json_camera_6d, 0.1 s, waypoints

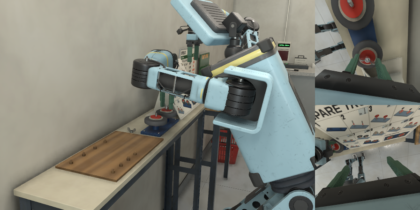R 179 -234 1522, -2 97 24, 38 -21 90, 110. L 43 2 1408, -2 97 25, -64 -20 74, 48. Base. Camera 421, 2 -97 -24
{"right": {"position": [0.179, -0.234, 1.522], "rotation": [-0.927, -0.113, 0.359, 0.375, -0.215, 0.902], "gripper": 0.110}, "left": {"position": [0.043, 0.002, 1.408], "rotation": [-0.765, 0.140, -0.629, -0.644, -0.203, 0.737], "gripper": 0.048}, "base": [0.000, 0.000, 0.000]}

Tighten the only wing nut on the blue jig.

{"right": {"position": [0.179, -0.234, 1.522], "rotation": [-0.927, -0.113, 0.359, 0.375, -0.215, 0.902], "gripper": 0.110}, "left": {"position": [0.043, 0.002, 1.408], "rotation": [-0.197, 0.235, -0.952, -0.980, -0.074, 0.185], "gripper": 0.017}, "base": [0.000, 0.000, 0.000]}
